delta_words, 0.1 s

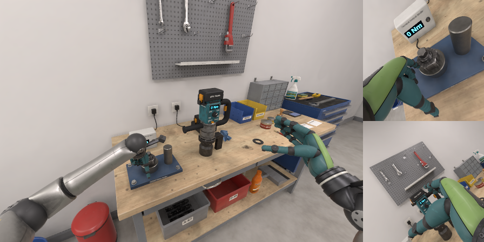R 262 209 357, -76 -4 65, 60 -40 69, 96, tips 15 -12 123, 21 106 124, 4 106 125, -13 107 122, -28 104 102. L -171 496 522, 12 99 -5, 44 -9 -89, 73, tips 15 12 123, 11 -109 122, 6 -43 74, -10 -40 66, -21 -39 60. Camera 584, 0 43 90, 100 0 0

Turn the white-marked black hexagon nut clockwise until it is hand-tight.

R right 0 L left 6 away 16 tipaway 0 close 1t500500500i506501501m500500499l500499499
